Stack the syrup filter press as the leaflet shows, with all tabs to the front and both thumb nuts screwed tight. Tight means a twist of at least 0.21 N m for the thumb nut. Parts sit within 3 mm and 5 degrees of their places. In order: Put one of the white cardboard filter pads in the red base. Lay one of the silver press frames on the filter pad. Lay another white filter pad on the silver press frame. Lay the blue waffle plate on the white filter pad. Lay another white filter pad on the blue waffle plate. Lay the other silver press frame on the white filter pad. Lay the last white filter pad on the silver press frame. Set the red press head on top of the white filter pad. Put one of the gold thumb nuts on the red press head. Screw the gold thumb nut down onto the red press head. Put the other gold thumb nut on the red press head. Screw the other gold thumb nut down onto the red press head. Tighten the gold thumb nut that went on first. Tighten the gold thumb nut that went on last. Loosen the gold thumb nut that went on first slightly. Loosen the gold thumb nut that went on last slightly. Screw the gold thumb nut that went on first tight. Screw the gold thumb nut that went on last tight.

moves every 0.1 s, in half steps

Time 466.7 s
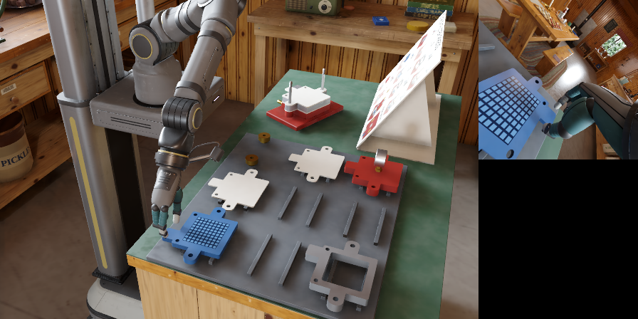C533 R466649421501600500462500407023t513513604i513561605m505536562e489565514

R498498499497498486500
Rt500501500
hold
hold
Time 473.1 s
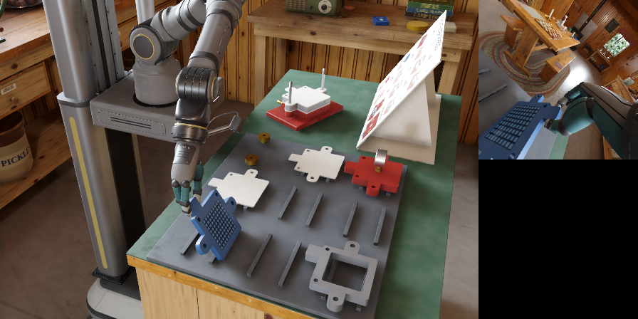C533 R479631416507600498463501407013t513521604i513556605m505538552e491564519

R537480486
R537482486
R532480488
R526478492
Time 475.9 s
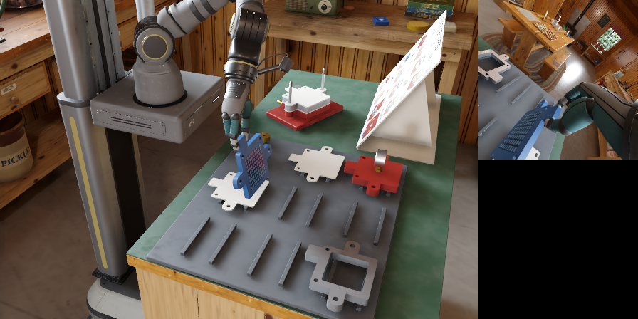C533 R501613444508600498454501411012t514522605i513556606m505538552e498563548

R527494603503516499500
R526492605503516499500
R527490602502516501500
R528490600502516501500
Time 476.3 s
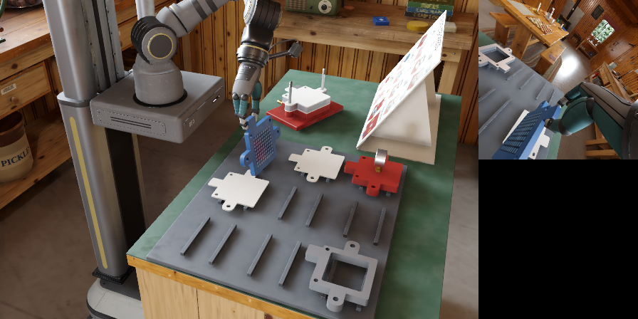C533 R505612462508600497446502416012t513522604i513556606m505538552e498566564

R529492598503516499500
R528494600504516500500
R529494598504516500500e484534567
R531494594504516502500
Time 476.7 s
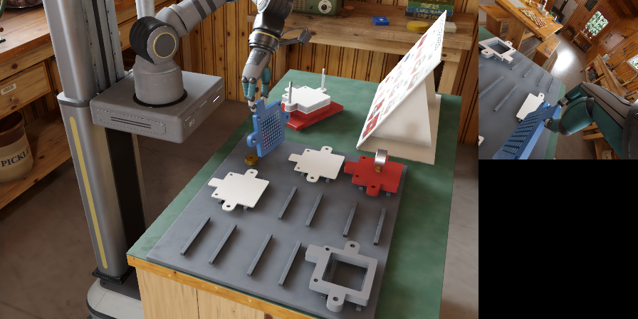C533 R510611479508600498438503421012t513522604i513556606m505538552e495571577

R533494593502516501500
R533496595503516499500
R530496596503516499500
R528496595503516499500
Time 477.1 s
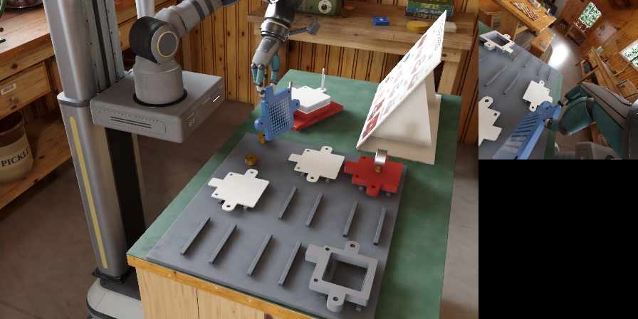C533 R516610496509600497431504427012t513522604i513556606m505538552e491577587

R528496595502516501500
R529494598503516499500
R533494600503514499500
R536494601504514500500
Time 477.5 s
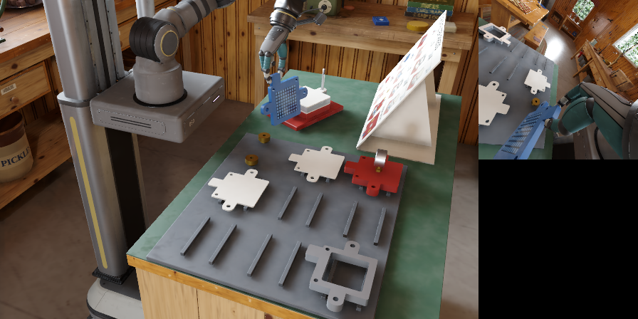C533 R521610513509600497425505434012t513522604i513556606m505538552e486580594

R537496599504512502500e483520523
R539498596502510501500
R538498589502508501500
R537500580503506499500
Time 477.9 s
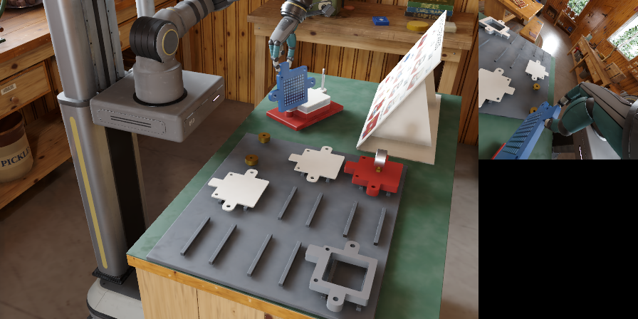C533 R528609529508600497422504438012t513522604i513556606m505538552e483583597

R533500569e489494504
R533500560e489482500
R530500550e491472496
R529500543e492468492
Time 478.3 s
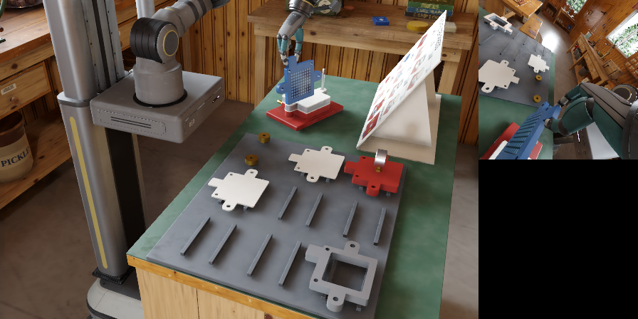C533 R533610540508600497421505439012t513522604i513556606m505538552e482581598

R528500541e495468491
R528500541e496472489
R526500540
R526500540e502482490
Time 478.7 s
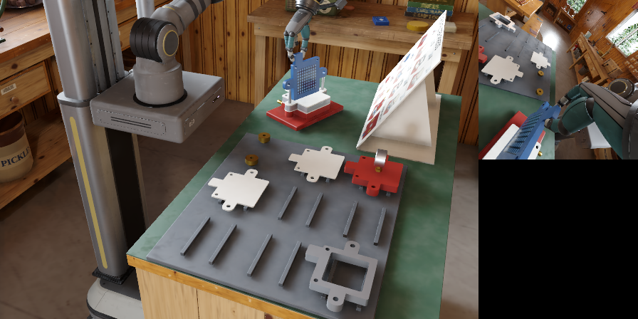C533 R538610547508600497421505439012t513522604i513556606m505538552e481577596

R523500538e503480488
R520498533
R517498527
R512498518e503492493
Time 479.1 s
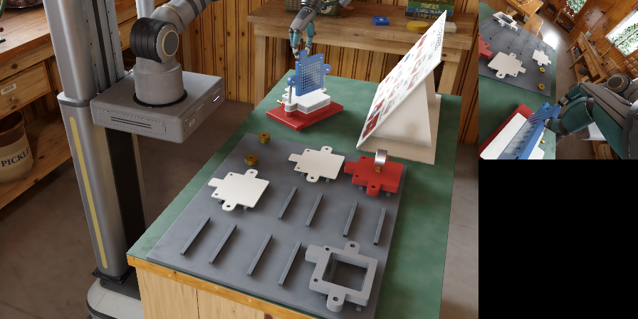C533 R542611553508600497421505439012t513522604i513556606m505538552e482575595

R507498510
hold
R501498498
hold
hold
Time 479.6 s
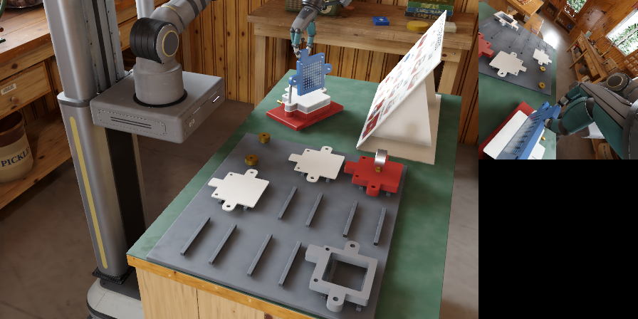C533 R542611554508600498421505439012t513522604i513556606m505538552e482574594

Rt501521493i504478492
hold
hold
R500498496
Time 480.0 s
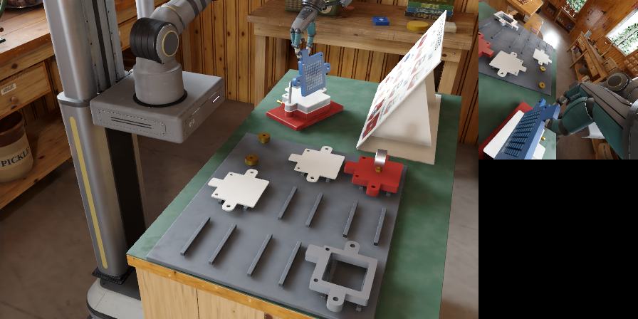C533 R542611554508600498421505439012t512522604i516556606m505538552e482574594

hold
hold
hold
R497496501500506500500t503521493e500492496
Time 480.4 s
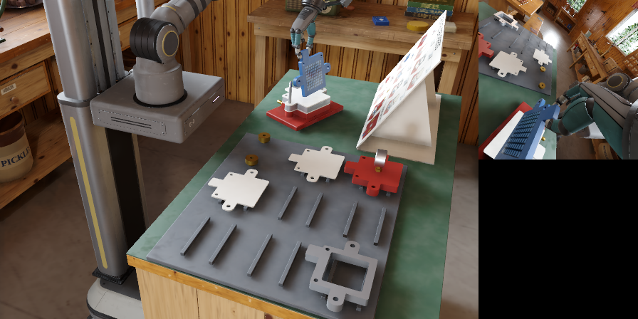C533 R542611554509600498421505439012t512522604i517556606m505538552e482574594

R495494502500512500500
R492494503500516500500e502484490
R491494505501516498500t504521493
R490494507e494480493
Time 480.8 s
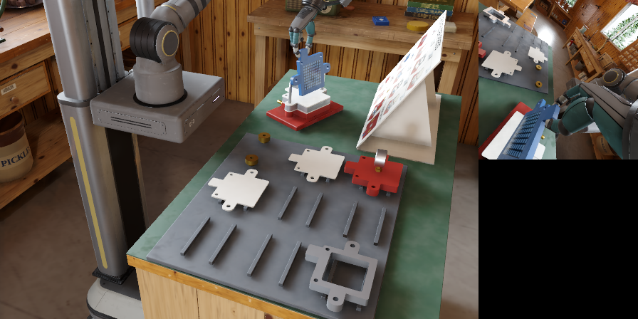C533 R541610554508600497416505446012t513522604i517556606m505538552e482572593

R488494508
R487496510e486480498
R489498510t504522492
R490502513
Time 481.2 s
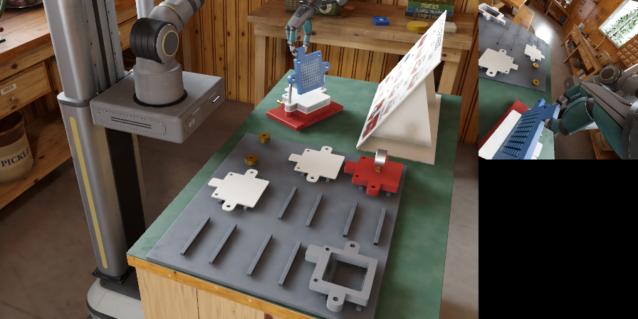C533 R540610556509600497415506447012t513522604i517556606m505538552e480569592

R487504514503498499500
R487506514
R485506513t505521492
R487508514501498498500
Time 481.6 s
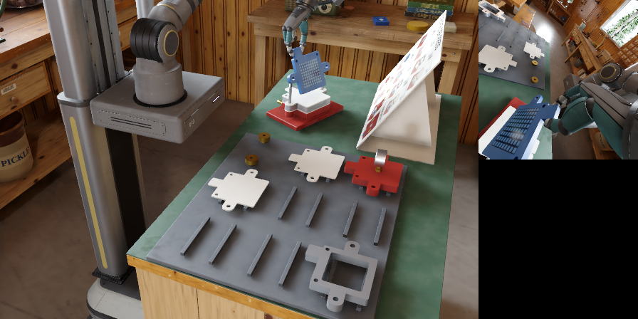C533 R538611559509600498416506447012t514522604i517556606m505538552e478569594

R488508512
R489508510501498498500
R490508509500498500500
R493506506
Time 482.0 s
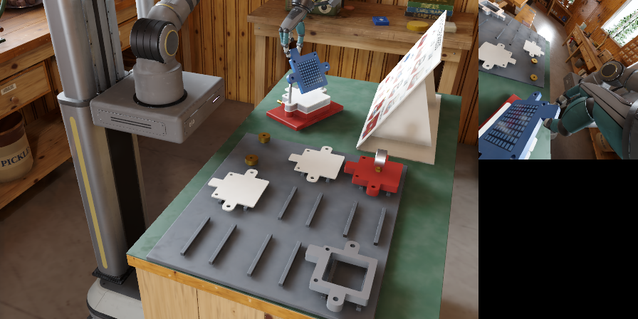C533 R536613561510599498416507445013t515522604i517556606m505538552e475569596

hold
Rt505522493
hold
hold
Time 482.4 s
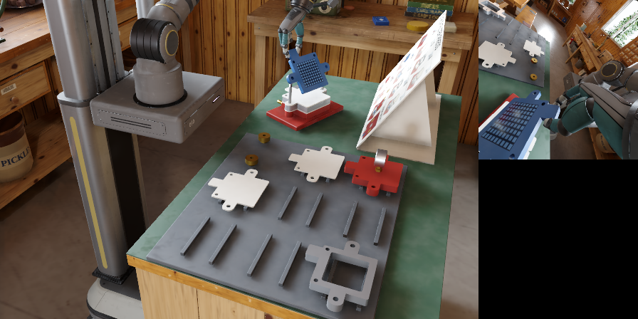C533 R535614562509600497417506445013t515521604i517556606m505538552e475569596

R498502499503498499500
R495504502503496499500
R491506505503494499500
R490506509
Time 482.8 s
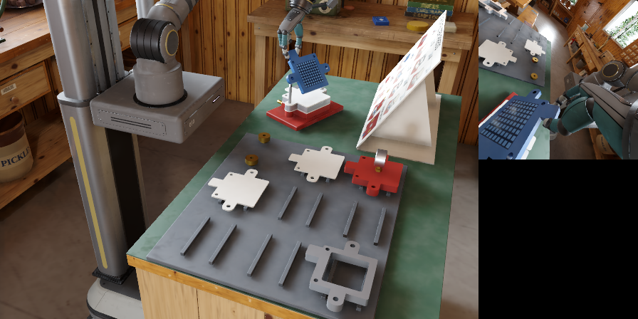C533 R535614562510600498418507443013t516521605i517556606m505538552e473569597

R490510509500496500500
R490512509500496500500
R490514509499496502500
R490516507499496502500
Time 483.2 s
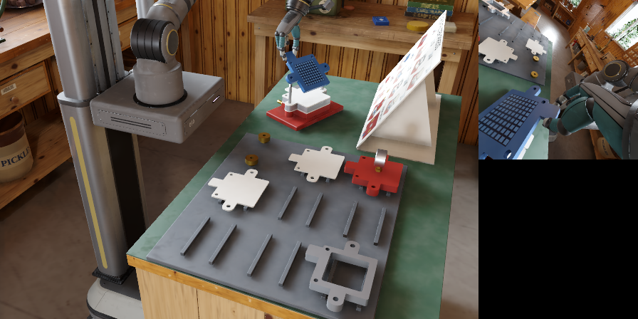C533 R533617564510600498419507441013t517521605i517556606m505538552e471569598

R490516507
R492518508499496502500t504523492
R493516506
R494514504499498502500
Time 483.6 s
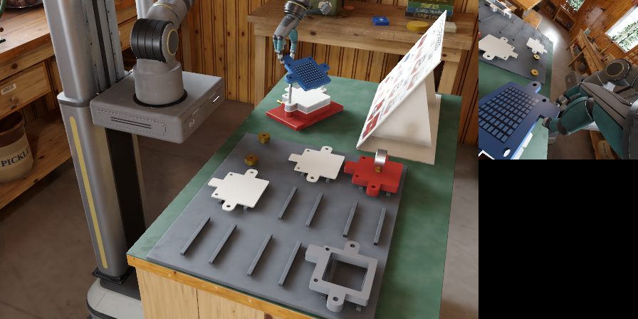C533 R532620566509600497421505439013t518521604i517556606m505538552e470570599

R495508502
R497504501
R498500499500500500500
hold
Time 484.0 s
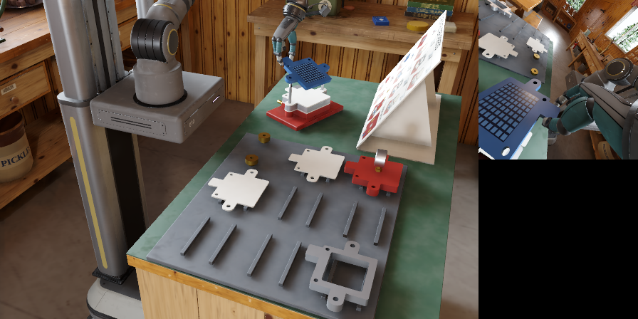C533 R531621566508600497421505439013t518521604i517556606m505538552e469570600

hold
R502500496500498500500
R502500495
R504500495500496500500
R505500493500496500500
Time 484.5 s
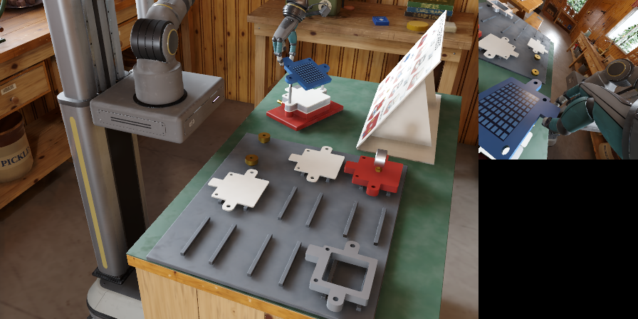C533 R532621566508600497422504438013t518521604i517556606m505538552e469570600

R505500493500494500500
R505502493
hold
hold
